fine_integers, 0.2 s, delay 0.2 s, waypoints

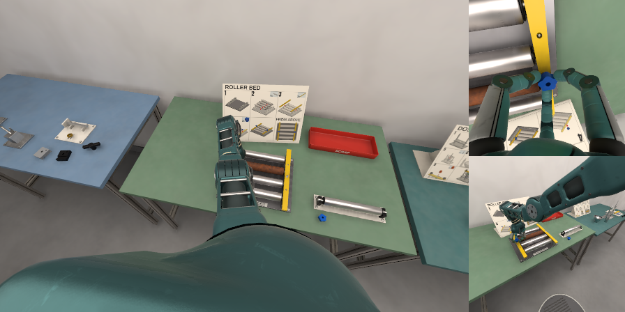R 536 219 86, 9 19 -98, 45 87 21, 25, tips 0 -20 152, 19 11 152, -18 10 152. Base. Camera 96 27 861, 52 21 -83, 37 -93 0
53584,21945,8612,7245,29942,3214,2460,0,-1971,15157,1854,1070,15239,-1792,1035,15173,0,0,0

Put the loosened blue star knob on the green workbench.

53624,22062,8688,-7672,30799,3248,2241,0,1218,13159,-2142,-1227,11844,1907,-1065,12077,3,0,-11
